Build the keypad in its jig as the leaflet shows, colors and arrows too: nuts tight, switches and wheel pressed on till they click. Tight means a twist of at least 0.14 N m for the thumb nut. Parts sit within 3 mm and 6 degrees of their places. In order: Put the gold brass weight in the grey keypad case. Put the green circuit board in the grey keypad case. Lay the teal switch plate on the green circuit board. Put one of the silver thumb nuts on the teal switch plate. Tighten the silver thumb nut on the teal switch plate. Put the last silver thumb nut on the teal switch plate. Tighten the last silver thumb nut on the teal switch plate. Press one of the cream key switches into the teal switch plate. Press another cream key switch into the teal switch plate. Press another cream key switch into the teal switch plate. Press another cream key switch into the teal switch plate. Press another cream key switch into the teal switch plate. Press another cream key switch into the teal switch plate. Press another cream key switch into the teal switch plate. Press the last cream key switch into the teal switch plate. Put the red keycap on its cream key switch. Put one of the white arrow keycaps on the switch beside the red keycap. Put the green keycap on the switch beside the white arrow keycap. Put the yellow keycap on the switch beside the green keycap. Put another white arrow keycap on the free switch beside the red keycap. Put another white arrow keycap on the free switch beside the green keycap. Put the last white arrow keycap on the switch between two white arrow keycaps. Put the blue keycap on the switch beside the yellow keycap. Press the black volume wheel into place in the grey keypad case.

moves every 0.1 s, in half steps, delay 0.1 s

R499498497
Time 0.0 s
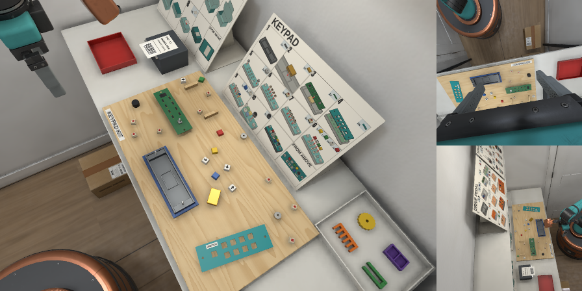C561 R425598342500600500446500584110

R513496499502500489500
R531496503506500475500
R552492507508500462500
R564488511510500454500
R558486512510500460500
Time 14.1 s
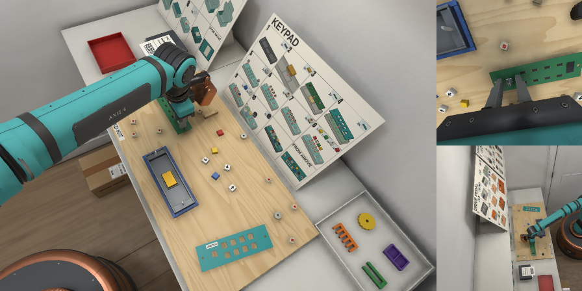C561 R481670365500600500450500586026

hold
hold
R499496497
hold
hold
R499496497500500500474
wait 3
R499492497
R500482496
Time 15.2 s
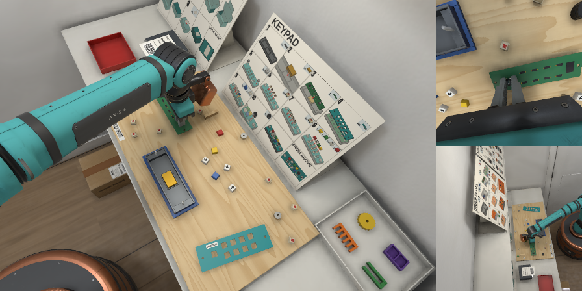C561 R481670365500600500450500586011

R500468496
R499452497
R501446479
R503448451
R505458412
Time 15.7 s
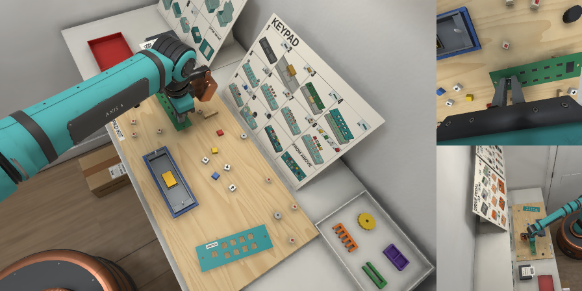C561 R482663363500600500450500586011

R506472380
R503482360
R502490348
R502492343
R505492341
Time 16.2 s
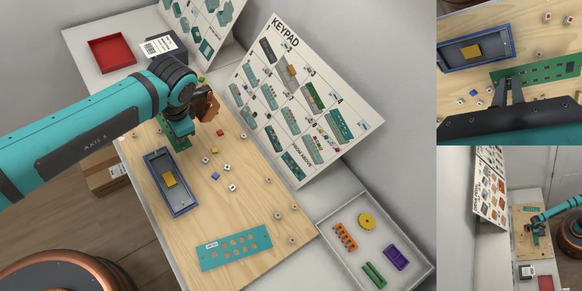C561 R482659338500600501450499586011

R506494344
R507502346
R505512366
R504524398
R502526434
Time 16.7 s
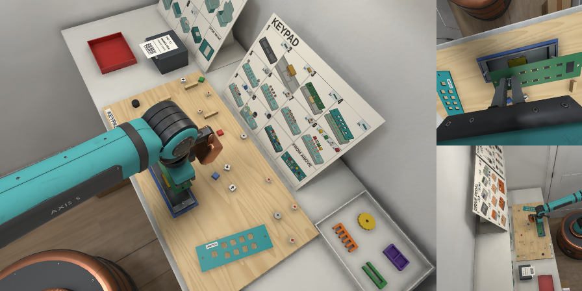C561 R484661310500600501450499586011

R501520466
R500510484
hold
hold
hold
hold
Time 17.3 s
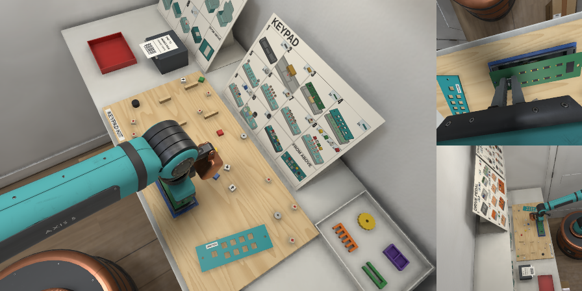C561 R484663306500600500450500586011

hold
hold
R497498501
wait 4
R498502499
R498506499
R498512499
R500512500
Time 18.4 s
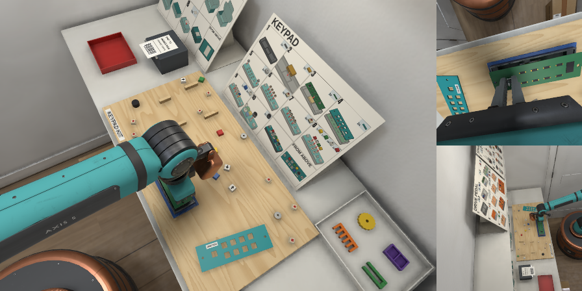C561 R484664307500600500450500586011

R500510500
hold
hold
R498498499
hold
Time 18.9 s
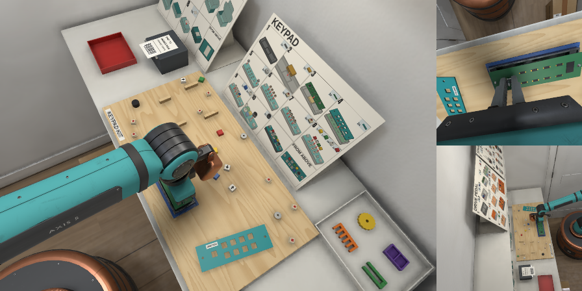C561 R484666307500600500450500586011

hold
R498506499
R498514499
R500522500
R500522500
R500516500
hold
